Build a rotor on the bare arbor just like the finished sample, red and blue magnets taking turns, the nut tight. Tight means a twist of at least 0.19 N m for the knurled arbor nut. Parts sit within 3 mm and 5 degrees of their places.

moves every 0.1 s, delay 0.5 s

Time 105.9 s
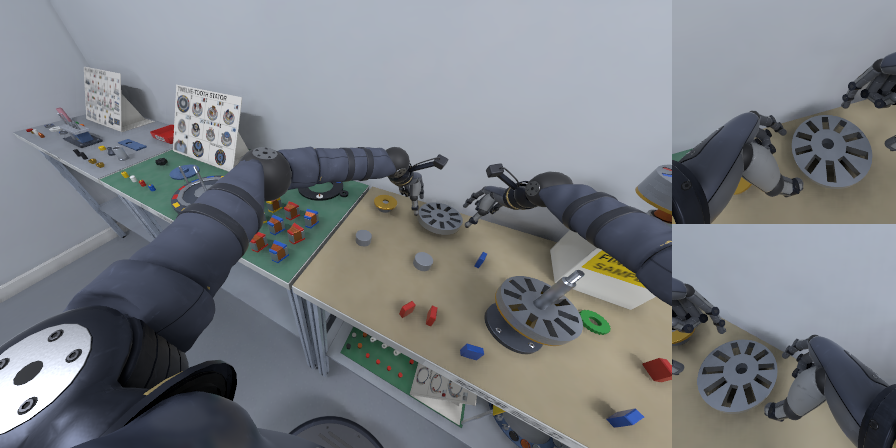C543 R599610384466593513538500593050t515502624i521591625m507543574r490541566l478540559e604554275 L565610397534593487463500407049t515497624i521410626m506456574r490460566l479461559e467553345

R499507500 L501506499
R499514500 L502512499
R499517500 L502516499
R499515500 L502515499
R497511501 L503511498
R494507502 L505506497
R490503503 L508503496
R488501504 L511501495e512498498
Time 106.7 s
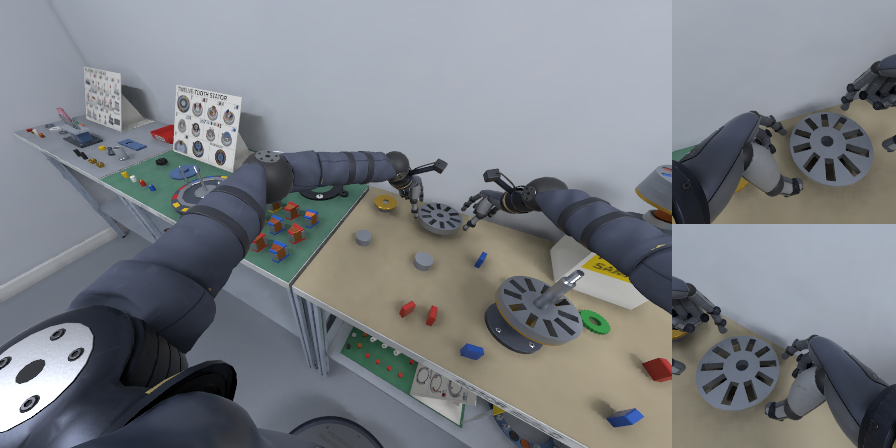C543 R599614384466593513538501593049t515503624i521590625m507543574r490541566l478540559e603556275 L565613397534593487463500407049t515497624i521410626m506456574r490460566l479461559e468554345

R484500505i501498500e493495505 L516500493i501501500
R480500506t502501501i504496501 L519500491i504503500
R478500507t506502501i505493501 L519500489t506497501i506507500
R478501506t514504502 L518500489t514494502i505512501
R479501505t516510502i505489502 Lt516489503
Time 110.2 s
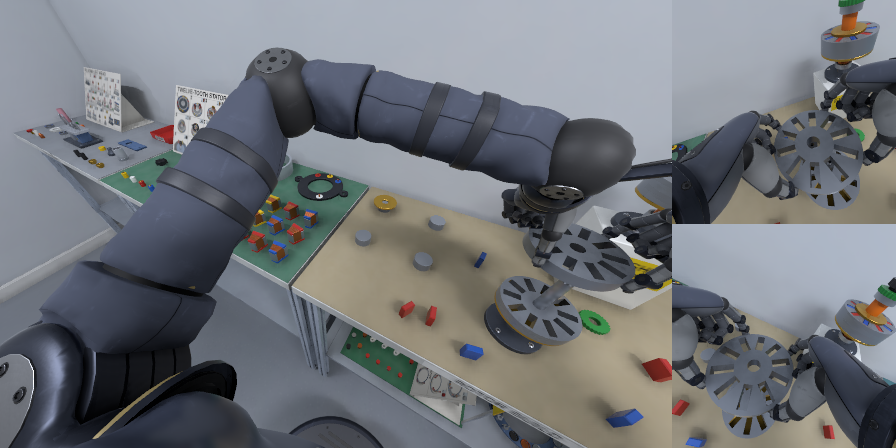C543 R608568307468593515544500590054t507502623i516598624m507543574r490541566l478540559e630533201 L586568317532594486459500409056t506499623i518400624m506456574r490460566l479461559e483517332

hold
R488497501501498502500 L506496494
R487500502501498503500 L506498495500500499500
R487504502 L506501495
R487507502 L506504495499501499500
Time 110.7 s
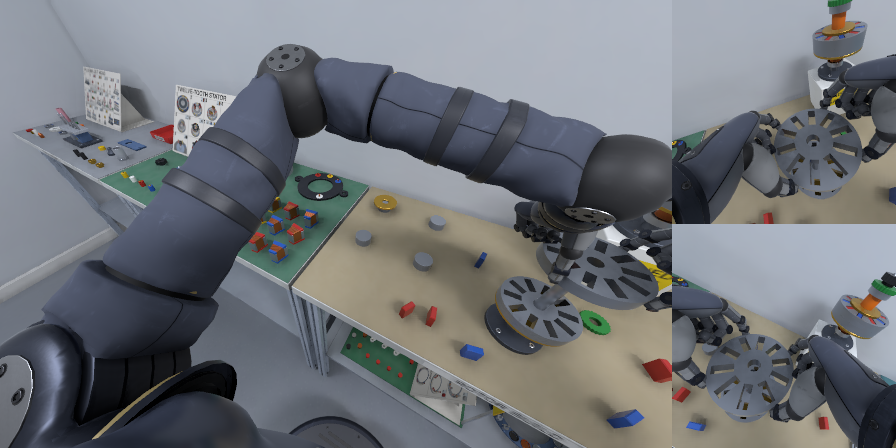C543 R609569302468594514542501591053t507502624i516598623m507543574r490541566l478540559e630537194 L587569312532594486459500409055t507497623i519398623m506456574r490460566l479461559e488516329

R488509502 L506507494
R488510502 L506508494500500498500e507502497
R488511502502499502500 L506509493
R488512501 L506510493
R488515501 L506514493
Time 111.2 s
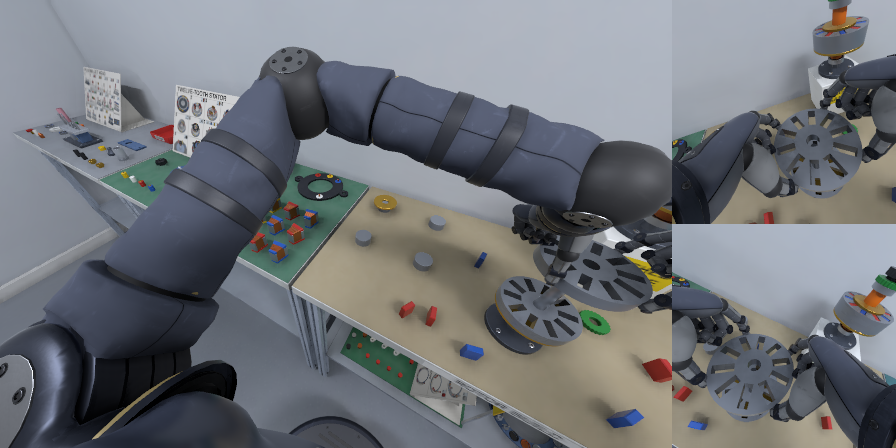C543 R609571302466593514542501591053t507503624i516599623m507543574r490541566l478540559e630538194 L587571312530594486460500409055t507497623i519398623m506456574r490460566l479461559e488517329

R488519502501498501500 L506517494
R488523502 L506520494
R488525502e501501503 L506523493e509511499
R488523502 L507521493e510510498
R488519502 L507518493e509511499
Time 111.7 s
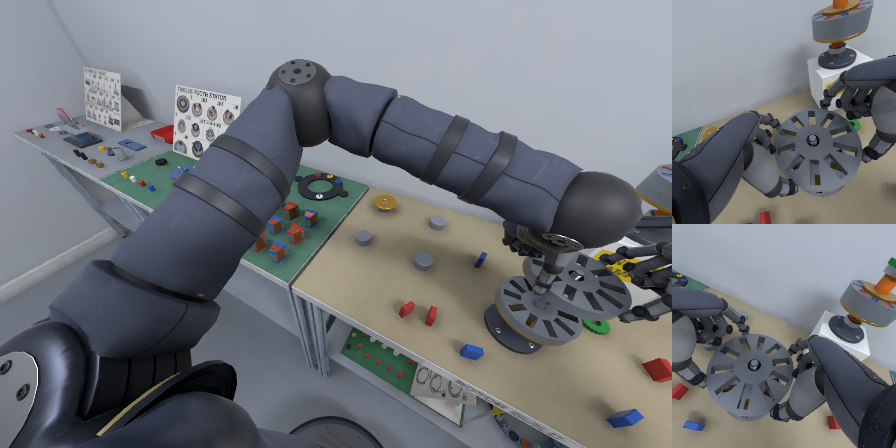C543 R609579302465593515542501591053t507503624i516599623m507543574r490541566l478540559e630540193 L586579312530595487460500408055t507497623i519398623m506456574r490460566l479461559e489520330

R487514502 L507512494e507509499
R487507502 L507506494
R488502502 L507501494
R488499502 L507498493
R488498502 L507496493
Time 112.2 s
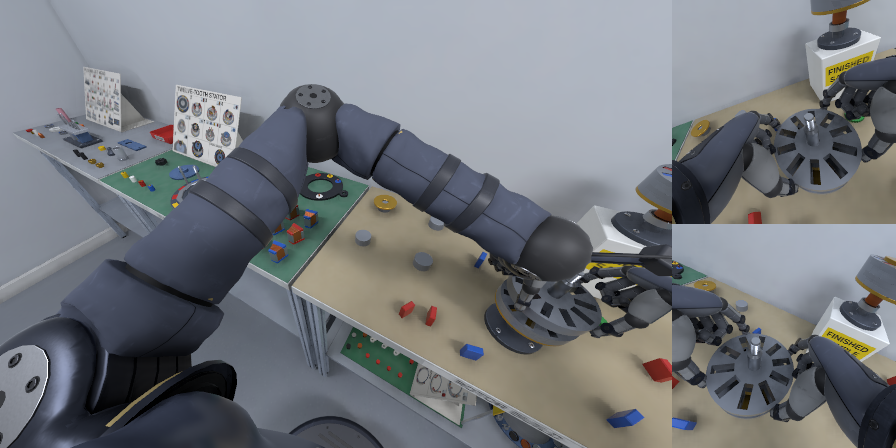C543 R609594302465593514542502591053t507503624i516599623m507543574r490541566l478540559e631543193 L586593312530595486460499408055t507497623i519398623m506456574r490460566l479461559e492526331

L507496494
hold
hold
R493499501501499501500t504500501i502491502 L503497496t504500501i502509502
R497499500t500501500i500499500 L499498498500501499500t500501500i500501500
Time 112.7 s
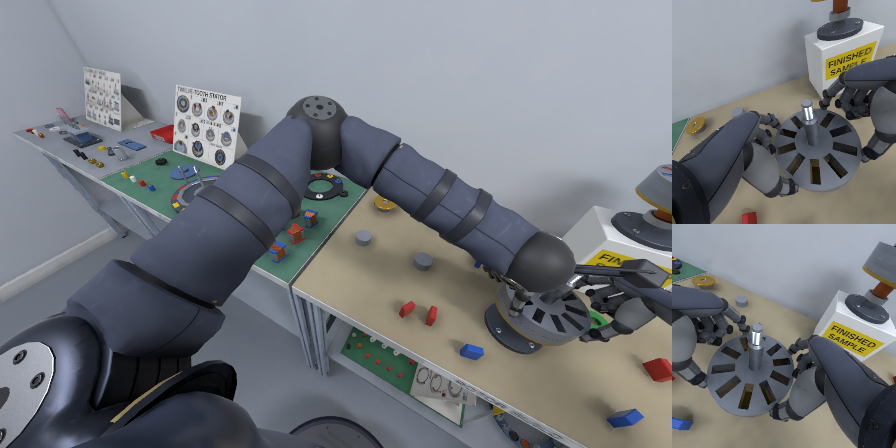C543 R609598302466593515542501591053t508503624i516599623m507543574r490541566l478540559e631544194 L586598312530594487460500408055t508496624i519398623m506456574r490460566l479461559e493529332

R501500499500500500500t500499500i500501500 L496499499500500500500t499501500i500498500
R508501497500501499500t499498500i500505499 L491501502t499502499i500496499
R512501495t500496500i500505500 L488501504t499504500i500496500
R513500493500499500500t503497500i500501500 L486500504t502507500i499500501
R514501486499491497500t505498501i499496502 L481493497501497501500t504504501i497506502e491489501
R516502477498483495500t506500501i499494502 L476488487501493501500t506501501i497509502e493483498
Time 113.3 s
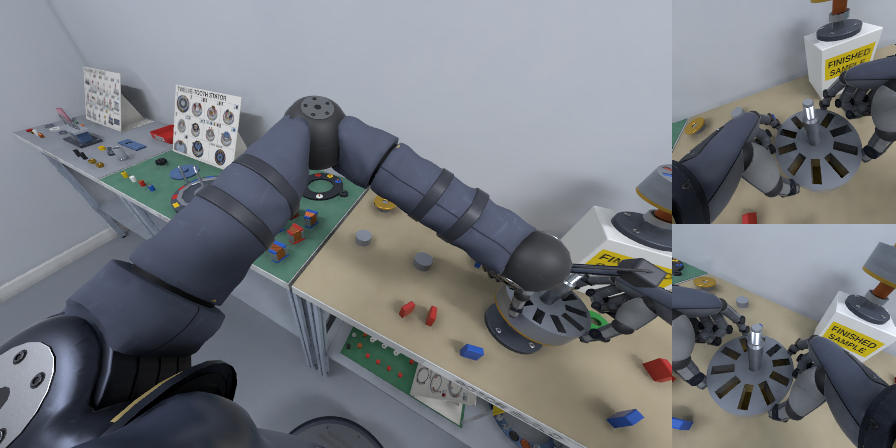C543 R609598302465592515541501591054t508502624i516598623m507543574r490541566l478540559e631544193 L586598312530594486459500409056t509498624i519398623m506456574r490460566l479461559e492529332

R516505462499476494500i499495502 L474494474500493499500t505498501i498508502e498488497
R516508451499471493500i500496501 L474505465499493497500e505498497
R510515447500467492500t502500500i500498500 L478522464499494496500i499503500e514514498
R503523450501465493500 L485538467499496495500t501499500i499502500e519544503
R499526465500472495500 L492539478498498496500e513556507
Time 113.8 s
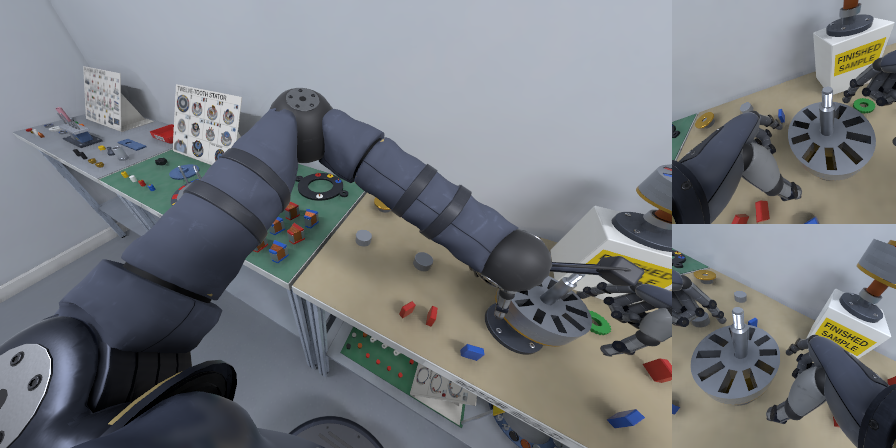C543 R616599297467594511534501594059t511498624i516600624m507543574r490541566l478540559e630546189 L578596312530595488463500407062t510504624i517398624m506456574r490460566l479461559e488528334

R498524483500481497500 L497529490499499498500e505546506
R498515494500490498500 L499516497e503525501
R499506497 L499506499
hold
hold
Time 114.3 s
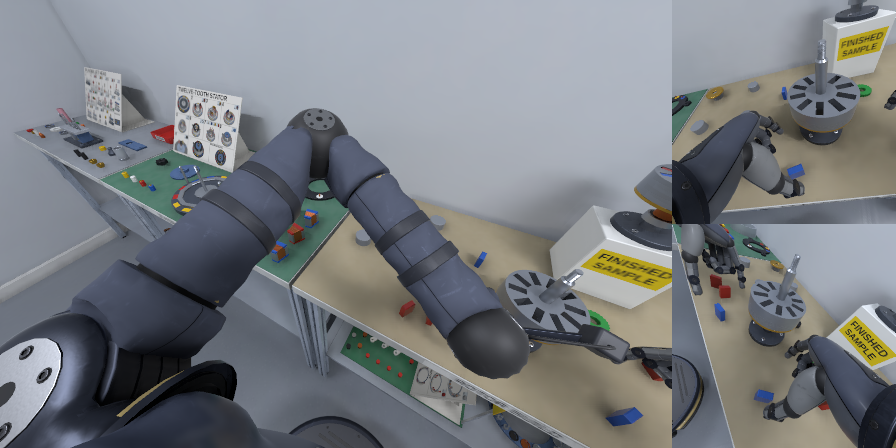C543 R621607271478597496479499598056t515498625i515596625m507543574r490541566l478540559e625554174 L567606295538592490472501404056t514502625i515405625m506456574r490460566l479461559e493534334

L501504500t500498500i500502500e499507502
L502509501t500490500i500511500e500514501
L501512500t500489500i500512500e500516501
L500511500t500489500i500511500e498518501
L500509500t500490500i500511500e497516502
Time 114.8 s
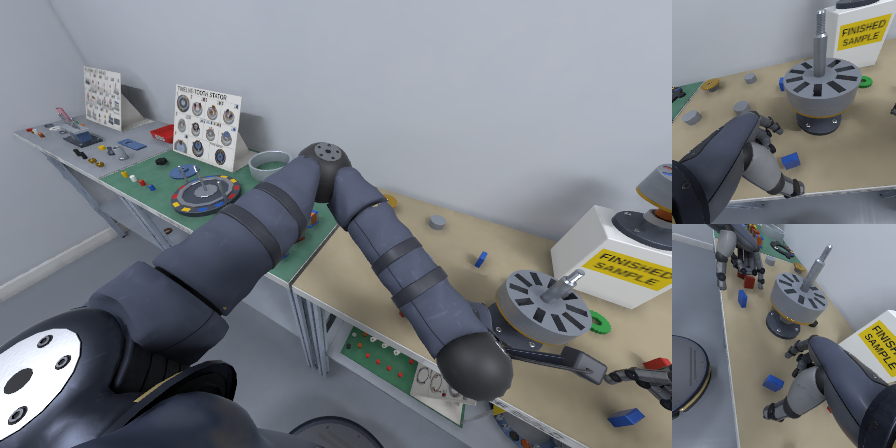C543 R621612268481598493466500594056t515498625i515596625m507543574r490541566l478540559e624554173 L566612294539591490473501404056t515501625i515405625m506456574r490460566l479461559e494546335

L499507500t500490500i500512500e497512502
Lt500490500i500512500e498508501
L500500500t500491500i500511500
Lt500491500i500506500
Lt500499499i500504499
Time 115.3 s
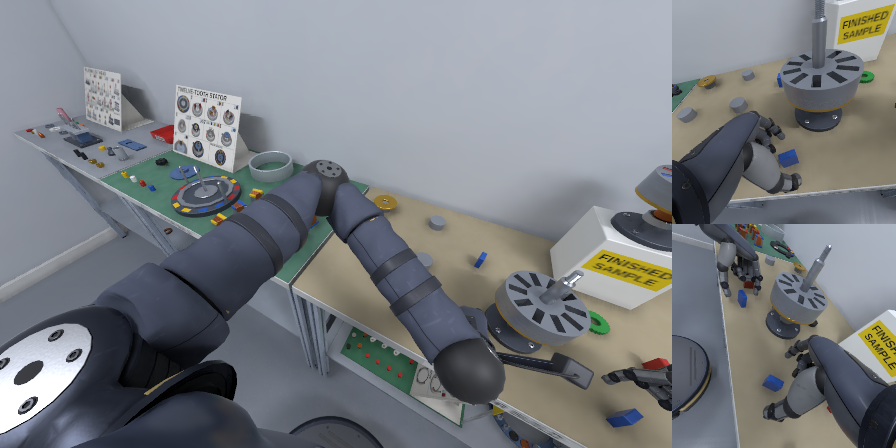C543 R621613268481598493466500594056t515498625i515596625m507543574r490541566l478540559e624555173 L567617294539592490473501404038t515490625i515418626m506456574r490460566l479461559e494554335

Lt501488497i501514496m500500498r500500498l500500499
Lt500496500i500505500m500501500r499500500l500500501
L499500500t500498501i500502501l500500501
Lt500500501i500499502m500500501r500500501l500500501
L499500500t500497500i500503500
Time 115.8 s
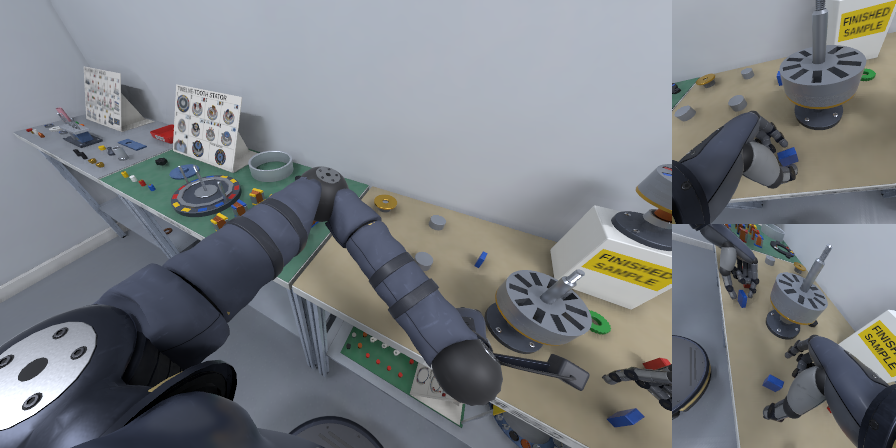C543 R621612268481598493467500594056t515498625i515596625m507543574r490541566l478540559e624554173 L567618294539592490473501404017t515476625i515433626m506456574r490460566l479461559e493557336

Lt500495500i500505500
Lt500495500i500505500
Lt500496500i501505500
Lt500495500i500501500
Lt500496499i501505498r500500499l500500499
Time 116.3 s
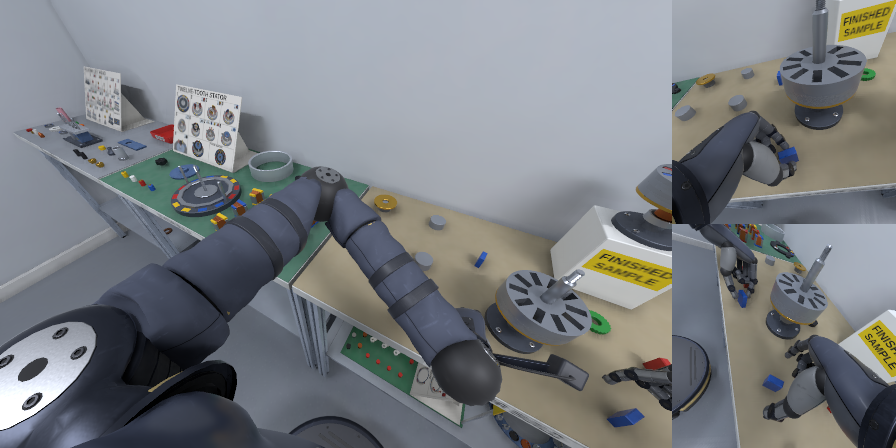C543 R621612268481598493467500594056t515498625i515596625m507543574r490541566l478540559e624554173 L567618294539592490473501404009t515472624i516439626m506457574r490460566l479461560e493557336

Lt501490497i502511496m500500497r500500497l500500497
L500498500t501487495i503516494l501500497
L500490500m500500497r500500497
L500479501t501486495m500500497r500500497l501499497
R499500500e500499500 L500465502500502499500m500500497e493478504
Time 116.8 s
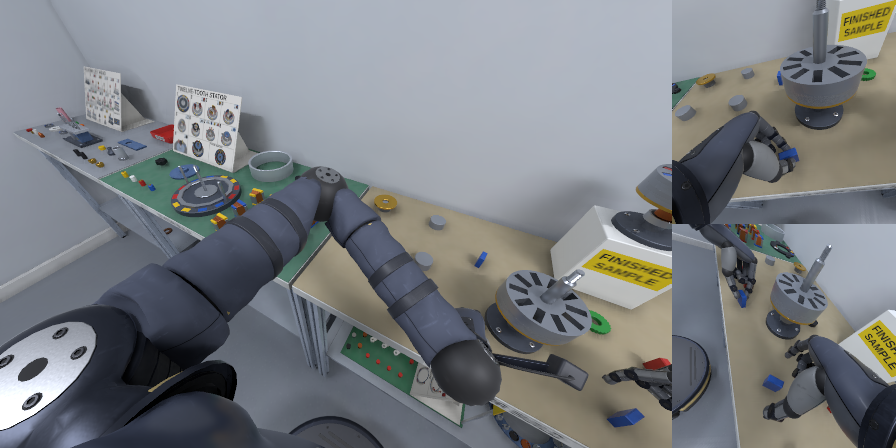C543 R621612268481598493467500594056t515498625i515596625m507543574r490541566l478540559e624554173 L567618294539592490473501404002t515467625i516442626m506456574r490460566l479461560e493557336

L501454504499504499500t502486496m500500497r500500497e490471504
L505449508499505500500m500500497r500500497l500500498e485470507
L509449514500506500500e483471506
L516456521500507499500t503486496m500500497r500499497l500500498e483477505
L523467526500507499500e487485503
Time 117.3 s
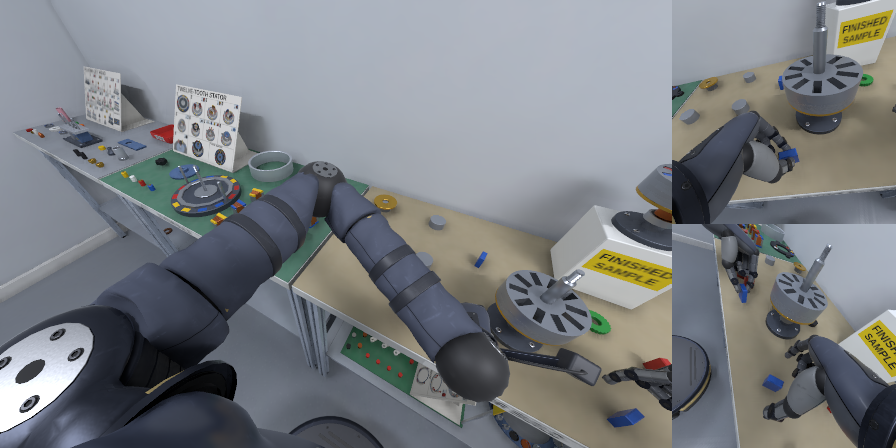C543 R621612268481598493467500594056t515498625i515596625m507543574r490541566l478540559e624554173 L567612294539591489473501404001t515466624i517444625m506456570r490460562l479460556e493555336

L530480530500506500500m500500497l500499498
L534492530500505500500
L530501524500505500500m500499498r499499499
L521506516500504500500
L510505507
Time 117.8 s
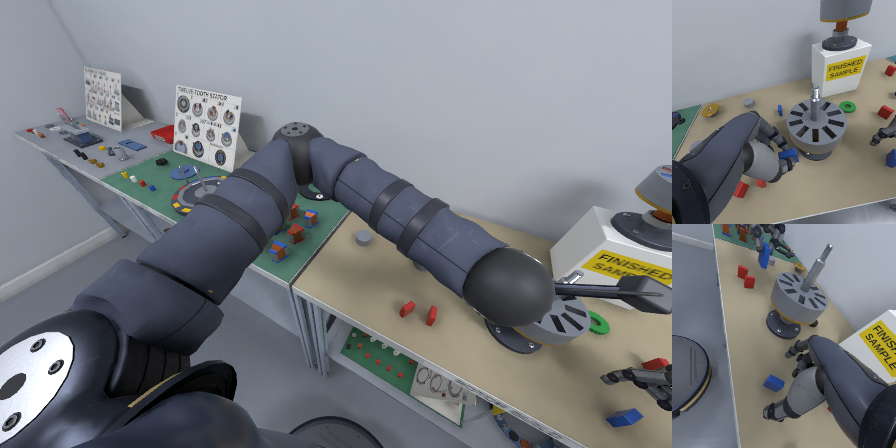C543 R621613268481598493467500594056t515498625i515596625m507543574r490541566l478540559e624554173 L573587301539591485462500407001t515466624i517444625m506456566r491460558l479460553e485540339

Lt503486495r500499499l500499499
hold
L499500500
Rt500503500i500494501
R499504500500502500500t500511500i500486501 L500502500500496500500
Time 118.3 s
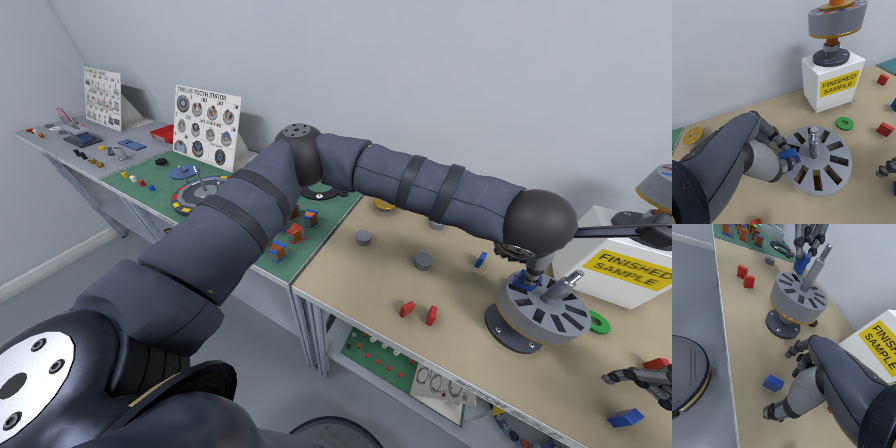C543 R621613268481598493467500594056t515498625i515596625m507543574r490541566l478540559e624554173 L587585313536591481454500411001t515466624i517444626m506455563r490458557l479459551e486540339

R498508500500504500500t500511500i500487500 L499503500500493500500
R499510500t500510500i500490500 L500505499e506499497
R500511499t500510500i500490500 L500507499e504500498
R500509499t500510500i500488500 L500510500
R500506500t500509500i500488500 L499512500
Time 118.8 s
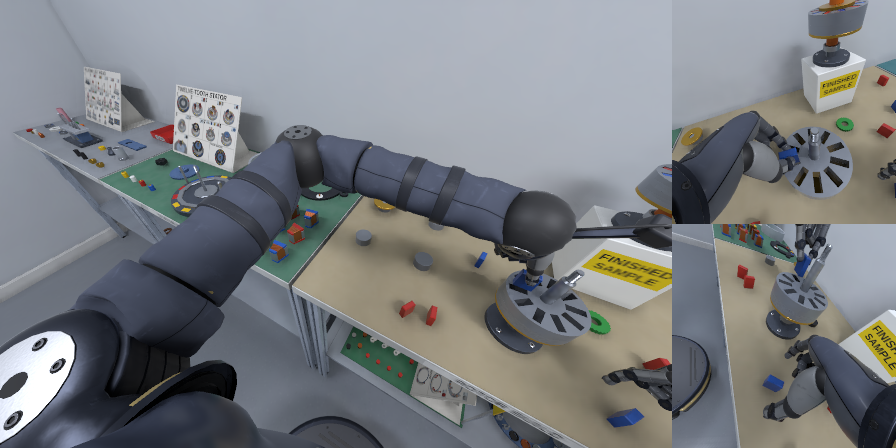C543 R621613268481598493467500594053t515500625i515593626m507543574r490541566l478540559e624554173 L587585314537591482455500411001t515466624i517444626m506455563r490458556l478458550e486541339

Rt500509500i500493500 L499510500
Rt500509500i500494500 L500508500
Rt500503499i500494499 L500507500
Rt501512497i502484496m500500498r500500498l501500498 L500505500
Rt500502499i500498499m499500500r500500501l501499500 L499502500
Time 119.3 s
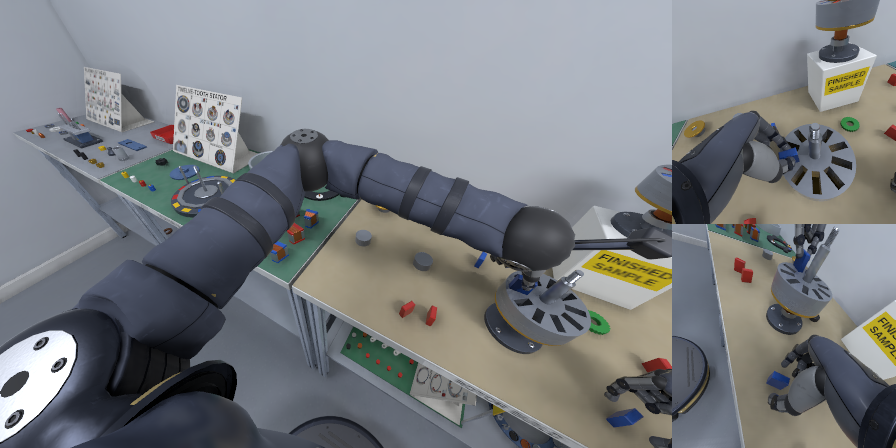C543 R621618268481598494470500595027t515516625i515573626m507543574r490541566l478540559e624555173 L587590314538591484460500408001t515466624i517444626m506455563r490458556l478458550e488542338

Rt501510498i501493498m500500498r500500499l501500499
Rt499498501i498508502m500500501r500500501l500500501
Rt500501500i499500500 L500500500
Rt499496502i499507502
Rt500501501i500498501 Lt502490497i501511496r500499500
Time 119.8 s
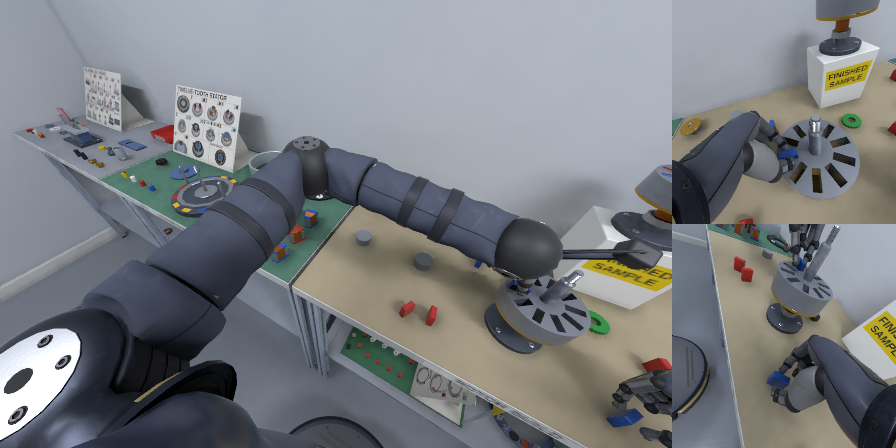C543 R621618268481598494470500595008t516528623i516559624m507543573r490541565l479540559e624555173 L587593314538591484460500408001t515466624i517444626m506455563r490458556l478458550e488545338

R500500500t500503501 Lt501496499i500504499r500499500
R501500500t500506500i500495500 L500499500t500501500i500499500r500501500
Rt500505500i501494500 Lt500502500i500498500r500501500
R500500500t500505500i501494500 Lt500503500i500497500
Rt500502500i500499500 L500498500t500504500i500496500
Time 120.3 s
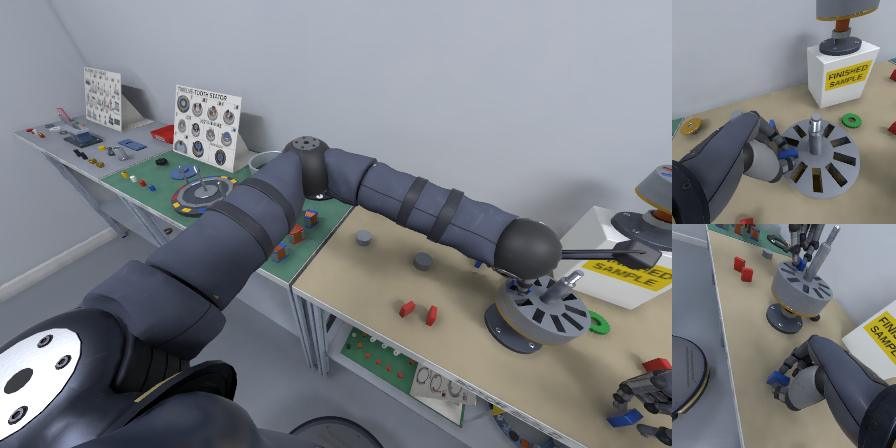C543 R621618268481598494470500595009t515529624i515563625m507543574r490541566l479539559e624555173 L587593314538591484460500408001t516466624i517444626m506455563r490458556l478458550e488545338

Rt500505498i501494497 L500496500500500501500t500505500i499493500m500502503r500501502l501502502
Rt501510496i502489495m500500497r500500497l500500498 L500490499501503503500t500503500m500503505r500501506l500502505
Rt501514495i502485494l501500497 L498483499503508505500m500500506l500501504
Rm500500497 L493479499506517509500i499498500m500500504r500501504l500501506e493478500
R499498500m500500497r500500497l501501498 L486480499509525514500m500500503r500500502
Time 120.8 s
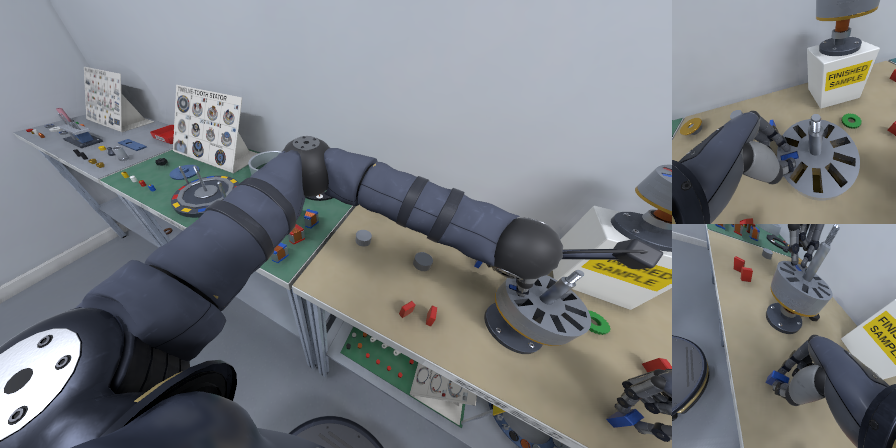C543 R621618268481598494470500595002t515534625i516558626m507543574r490541566l479539559e624554173 L587593314538591484460500408005t516468624i517441626m506455563r490458556l478458550e488545338

R499488500500501500500m500500497l501500498 L480487498512528515500m500500502r500500502l501501504
R499476502500502500500m500500497r500500497l500500498 L476495498513529514500m500500502r500500502
R498462508500504501500 L472504497515530512500m500500502r500500502
R495451515499506502500t502514495m500500497r500501497l500500498 L469511496516530510500m500500502r500500502e481492505
R492449525499506501500 L469518495517530508500m500500502r500500502e481495505
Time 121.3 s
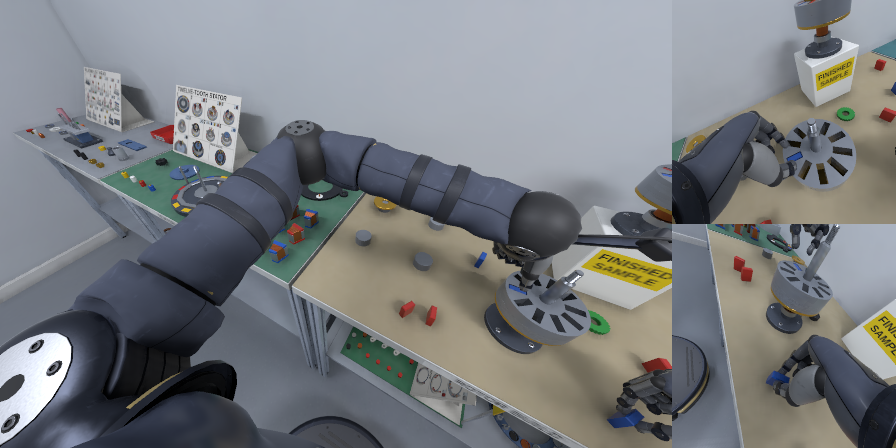C543 R621619268481598494470500595000t515535624i516557625m507544571r490540563l479539557e624554173 L585586313524596484443501418012t516472624i516434626m506457569r490460562l478460556e487539338

R489453534499506501500 L470524496518530507500m500500502e481500506
R487461543500507501500m500500497r500501498l500501498 L471531496518530505500m500499502e481506507
R486470550500507501500 L473535497518530502500e481511507
R484482553500506500500 L476537497518529500500e481516508
R484491552501505498500m500501498r500501499l500501499 L479537497517528498500e481519508
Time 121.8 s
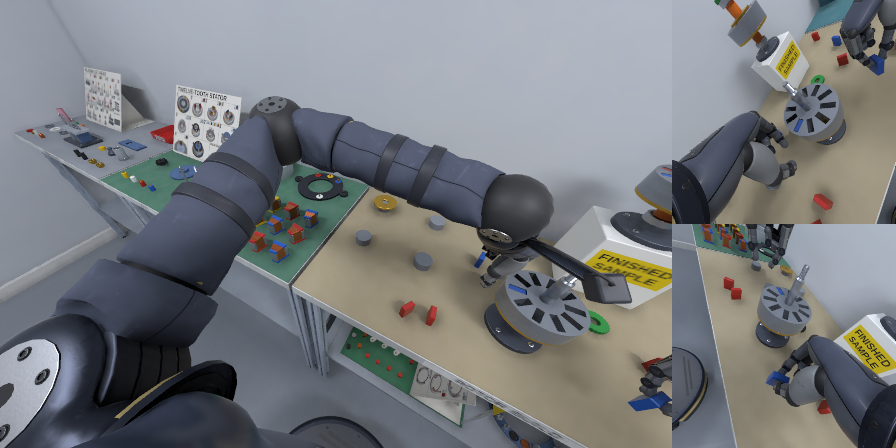C543 R619600273479598495477500597000t515535624i516557625m507544567r490541559l479540554e624554173 L569587312498600507408501461012t516472624i515434626m506457572r490460565l479461559e479532340

R487500542501505498500 L485531497513523498500
R491504529501504499500 L492522498509516498500
R497504513 L498511498505508498500
hold
R501500499
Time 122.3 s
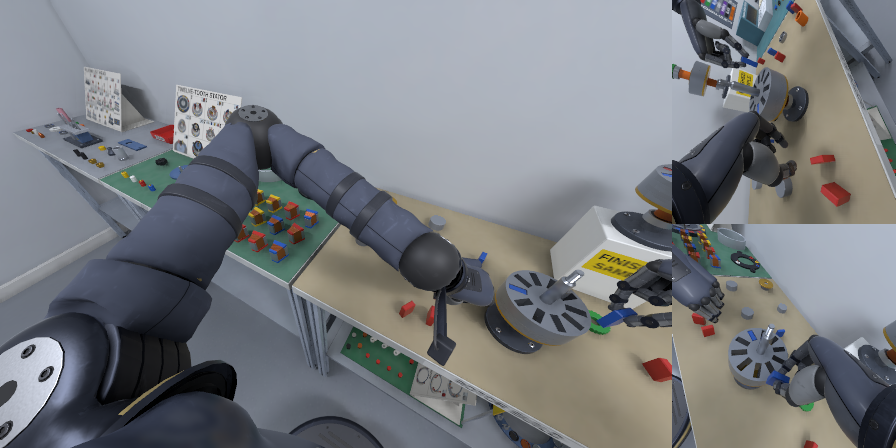C543 R612584298478597497488501599000t515535624i516557625m507544564r490542557l478541551e631542194 L555604312507591542401500517012t516472624i515434626m507456574r490460566l479461559e468535344

hold
L499500501500500500500
R500502501500501499500 L499504500500502500500
R501504500 L499508499500504500500
R500505500500501500500 L499511499
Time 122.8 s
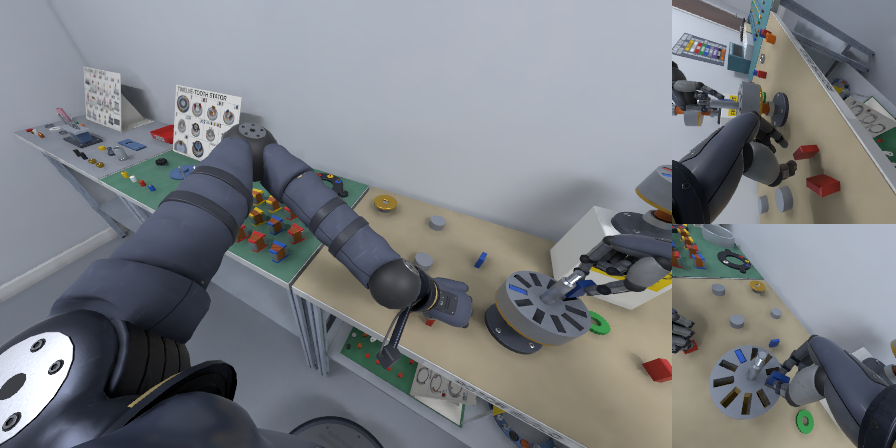C543 R609585309479598498493500600001t515535624i516557625m507545562r490543556l478542551e632537206 L553612311520585549407500536012t516472624i515434626m507456574r490460566l479461559e464542346

R500507500 L499512500
R500510500 L499510500
R500512499 L500507500
R500511499
R500509499
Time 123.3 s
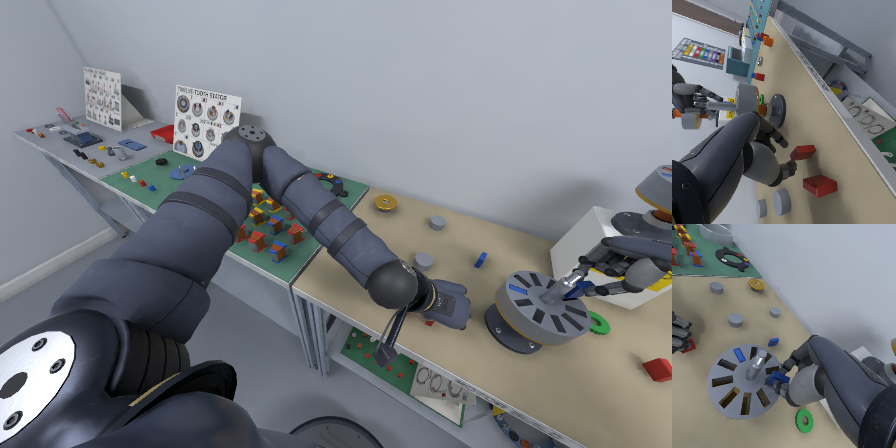C543 R609586309480598499494500600001t515535624i516557625m507545562r490543556l478542551e632537206 L553615311521585549408500540012t516472624i515434626m507456574r490460566l479461559e463543346

R500507500
R500504500
R500502500
hold
hold
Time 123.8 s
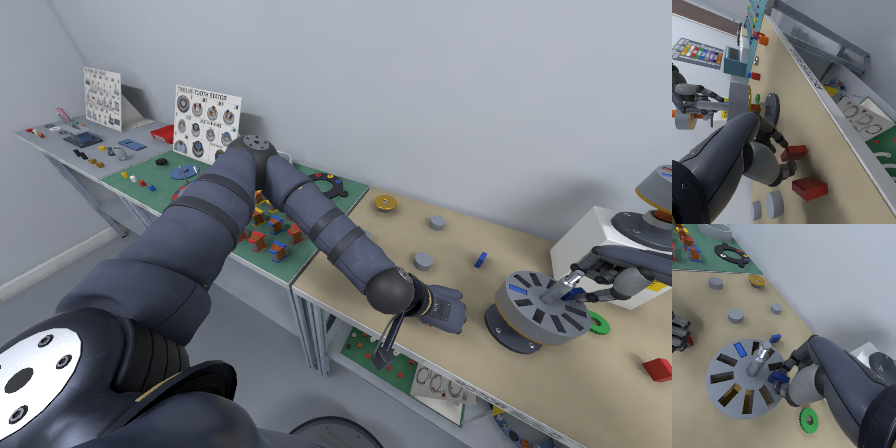C543 R609592309480598499494500600001t515535624i516557625m507545562r490543556l478542551e632539206 L553619311521585549408500540012t516472624i515434626m507456574r490460566l479461559e463548346

Rt501507498i501493498 Lt499496500i500506500
R500499500t500499500i500499500 L500500501
Rt500498500i500501500 Lt500496500i501507499
Rt500497500i500503500 Lt500496500i501507499
R500498500t500497500i499504500 Lt500496500i501506500
R500496499t500496500i499507500m500500502r500499502l500499501 Lt500496500
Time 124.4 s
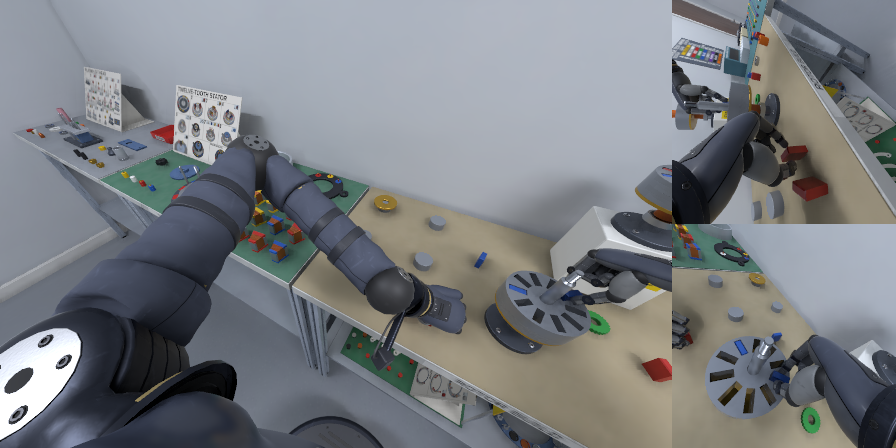C543 R610594309480598499494500600001t515535624i516557625m507545562r490543556l478542551e633540207 L553619311521585549408500540012t516472624i515434626m507456574r490460566l479461559e463547346

R500490499500499500500m500497504r500497503l501497503 Lt500498499i500502499
R503485498500497500500t500497500m500500506r500498506l501498505 Lt501492497i501508496m500500498r500500498l500500499
R514485493500490500500m500498506r500499504 Lt501487495i502513494m500500497r500500497l500500497
R526488486500481499500m499501507r500500503 L500498500m500500497l501500497
R538495480500472498500r500500502l500500502 L500487499t501487496i502513495m500500497r500500497
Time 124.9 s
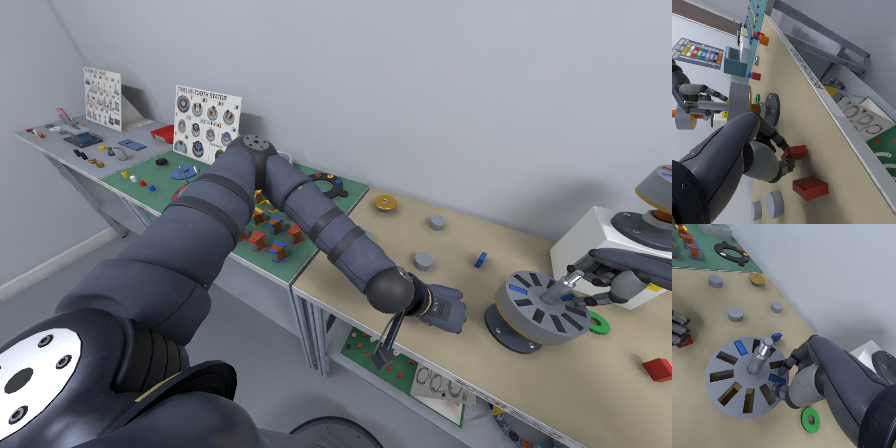C543 R610593309480598499494500600006t515531624i515561625m507545562r490543556l478542551e633540207 L553619311521585549408500540003t515467625i516442626m507456574r490460566l479461559e463547346

R545504476501467497500r500500502 L501474499500502500500m500500497r500500497l501499497e497474498
R547513475503465496500m500500502r500500502l500500502 L502459499499506501500m500500497e492456495
R545518476503466495500r500500502l500500502 L503449498498509501500m500500497r499500497e489446490
R535519481503473496500r500500502 L506454497498512501500m500500497r499500497l500500498e491450487
R524518486503480497500r500500502l500500502 L509465497498515502500e495457486
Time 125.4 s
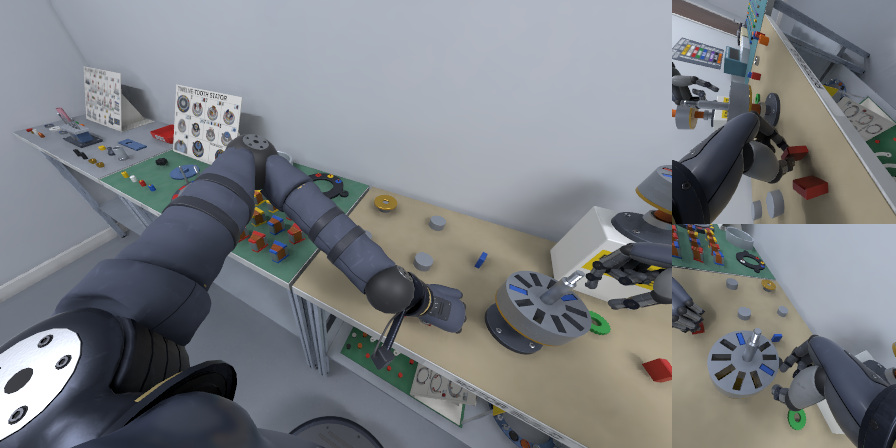C543 R618586304482598495473500596011t515528624i515566625m506543571r490540562l479539556e633540205 L553618311521585549408500540001t515465624i516444625m507456571r491460563l479461557e463547346

R520518489503483497500 L510472497498516502500m500500497r500499498l500500498e499460483
R519517490503483497500 L512473498498516501500e501469485
R517518491502484497500 L517478498499517501500e504495497
R514520492502486497500 L522484498499518500500m500499498r500499499l500499499e509525511
R513521494503486498500 L524489498499519500500e514544517
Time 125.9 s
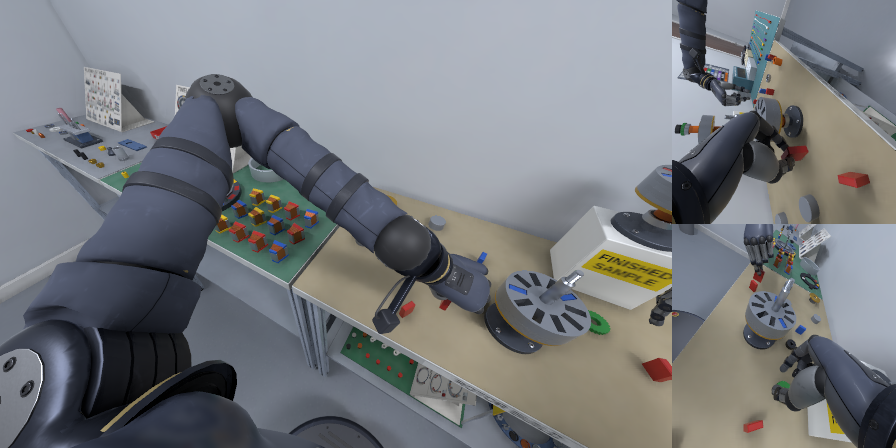C543 R641594292492599493425499567012t515528624i515566625m506543574r490540565l478539559e633545210 L555596310527586543416500554001t515465624i516444625m507456567r490460559l479460553e459525342

R512520494503486499500 L526491498499521500500e520549515
R509519495502488499500 L536498497501525499500r500499499l500499499e534550508
R505517497502491499500 L545504497502527497500e546547499
R502511498501495499500 L538507498501526496500e542539494
L523506500501521496500
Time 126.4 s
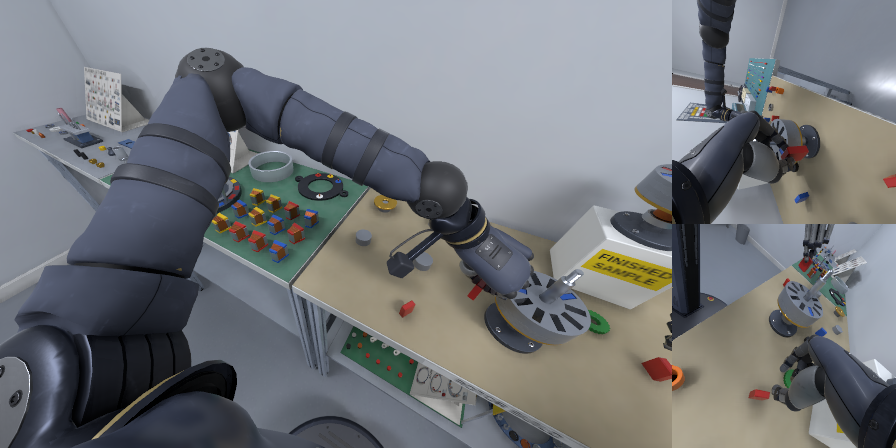C543 R650604287499600497409500542012t515528624i515566625m506543574r490540566l478539560e633548216 L565584308537587531437500578001t515465624i516444625m507455564r490459557l479460551e461518340

L509503501501512497500
R498498500 L500501500
hold
hold
hold
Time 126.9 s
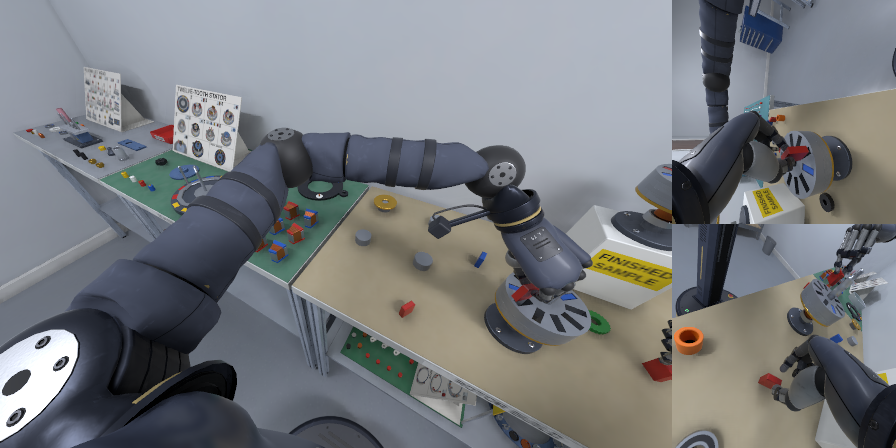C543 R653613285500600500403500526012t515528624i515566625m506543574r490540566l478539560e632552221 L584585306550586511478501598001t515465624i516444625m507455563r490458556l478458550e479543342

hold
R500503499500499500500 L500501500
R500507498500498500500 L501503499500501500500
R500510499 L501505499
R500511499 L501507499
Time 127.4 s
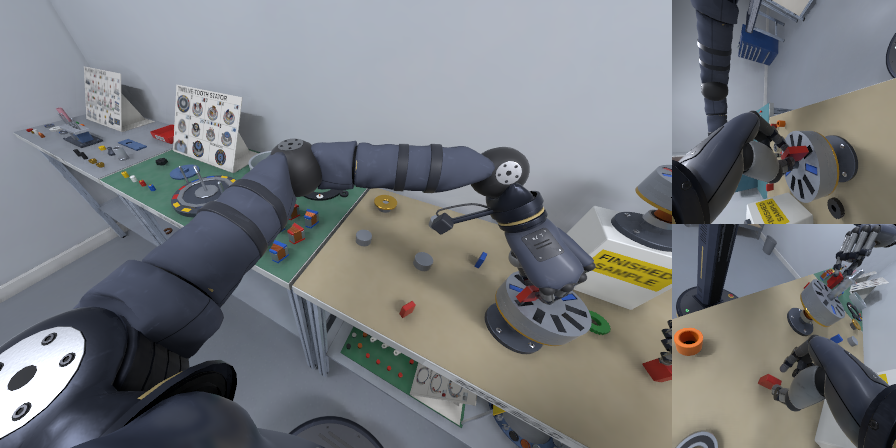C543 R653613285500600500403500526012t515528624i515566625m506543574r490540566l478539560e633552221 L586585306552585508485500599001t515465624i516444625m507455563r490458556l478458550e483547341

R500509499 L500510499
R500506500 L499511499
L499510500
L500508500
L500506500
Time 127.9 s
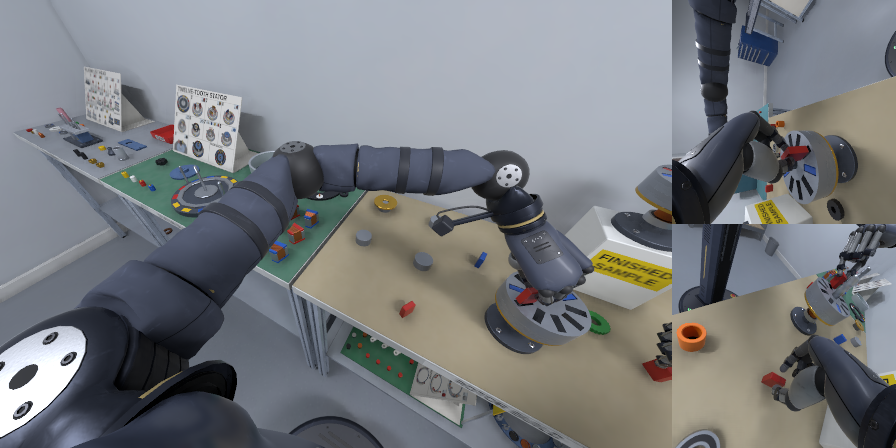C543 R654616285500600500403500524012t515528624i515566625m506543574r490540566l478539560e633553221 L586587306552585507486500599001t515465624i516444625m507455563r490458556l478458550e483548341

L500504500
L499502500
hold
L500500500
hold
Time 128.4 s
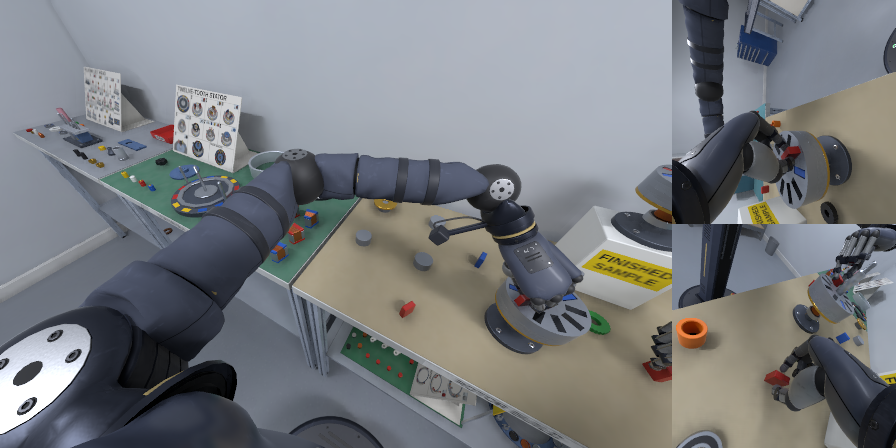C543 R654618285500600500403500524012t515528624i515566625m506543574r490540566l478539560e633554222 L586592306552585507486500599001t515465624i516444625m507455563r490458556l478458550e483551341

Rt500503500i500496500 Lt501490497i501510497
Rt500504500i500495500 Lt500497499i500503499
R500500501i500495500 L500499500t500501500i500499500
Rt500503500i501494500 Lt500502500i500498500
Rt500503500i501494500 L500499500t500503500i500497500
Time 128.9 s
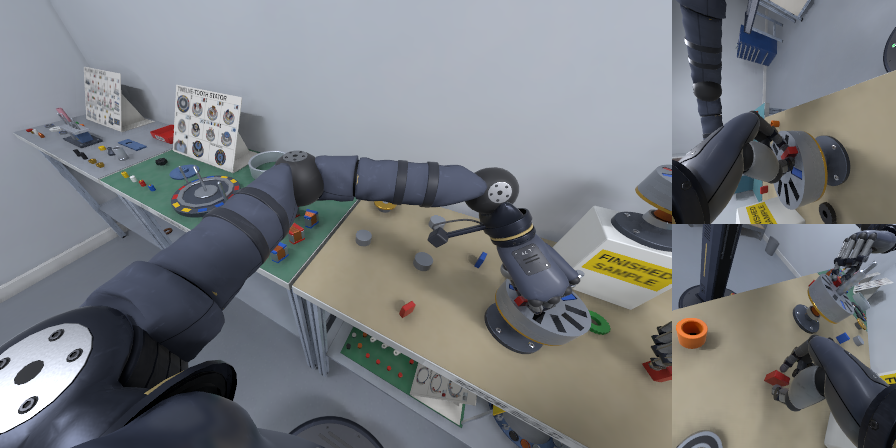C543 R654618285500600500403500524012t515528624i515566625m506543574r490540566l478539560e633554222 L586593306552585507485500599001t515465624i516444625m507455563r490458556l478458550e483552341

Ri501494500 L499498500t500504500i499496500
Rt500503501i500497500 L499496500i499494500m500502503r500500503l500501503e499495501
Rt500503499i500495498l501500499e500498500 L499491501500498500500t500503500i499495500m500501503r500501504e498490501
Rt501508497i502490496m500500498r500500498l501500498 L497486504500495499500i500496500m500501507r500502507l501502506
Rt502513495i503486494m500500497r500500497l501500497 L491486514501491498500m500500504l500501503
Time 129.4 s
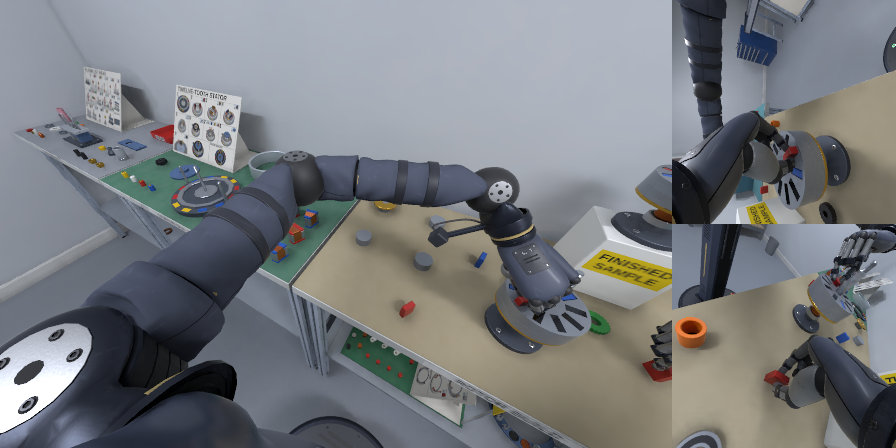C543 R654618285500600500403500524004t515532624i516559626m506543574r490540566l478539560e633554222 L586593306552585507485500599004t515467624i516442625m507455563r490458556l478458550e483552341

R500498500t501514495 L487488528501488496500i500499500r499500504
R498489501500501500500i502487495m500500497r500500497l501500497 L487495542501486495500m499500502r500500502l500500502
R496477502500504500500m500500497r500500497 L492502551501484495500r500500502e476498506
R491464506499508500500t502513496m500500497l500500498e501485488 L502511553501483498500m500500502r500500502
R484456511499513500500m500500497r500500497l500500498e501479485 L513518550501482500500m500500502r500500502l500500502
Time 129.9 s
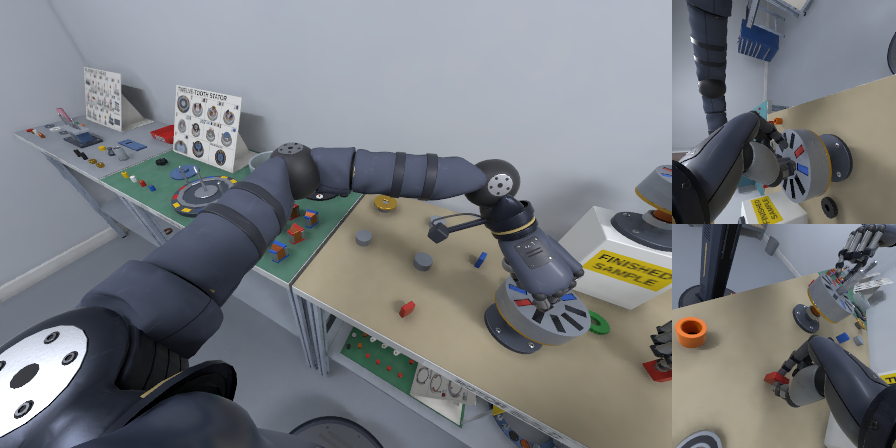C543 R654619285500600500403500524002t515533624i516556625m506543573r490540565l479539559e633554222 L585589307553584510480500598011t515472624i515435625m507456568r490459561l478460555e482549341

R475454518499515501500e500480487 L523527543499481502500m500500502
R467458521498516501500m500500497r499500497l500501498e499485488 L528535537498480503500m500500502
R462463525499516501500e499488491 L530537528498480503500m500500502l501500501
R458470526500515501500m500500497r499501498l500501498e499488496 L527536519498481503500
R454477527500514501500 L519530509498485502500
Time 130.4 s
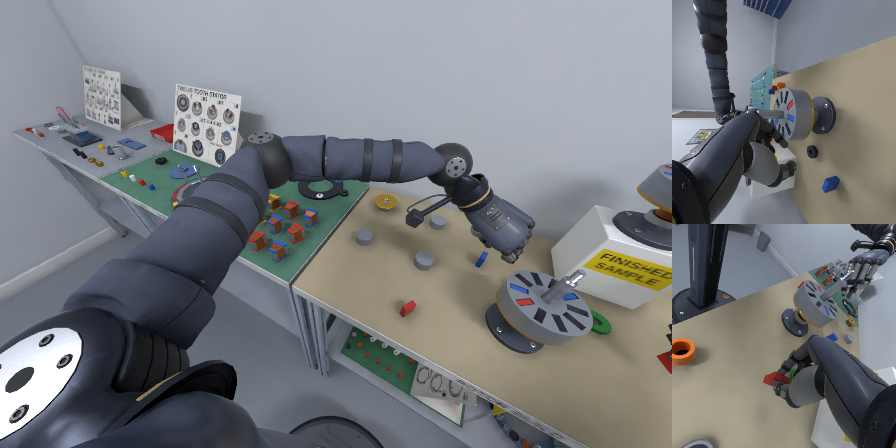C543 R651607287500600499406501533001t515534624i517556625m506543568r491540561l479539555e633551219 L583589333552581528453500588012t515472624i515434625m506457571r490460565l478460558e470547345

R452483528501513500500 L510521503499490500500
R451491528501512499500t503513496m500501499r500502499l500501499 L503511500500495500500
R452497527501512499500e498491511
R461501522502510500500e498492510
R474504515502507500500e498494507 L501501499
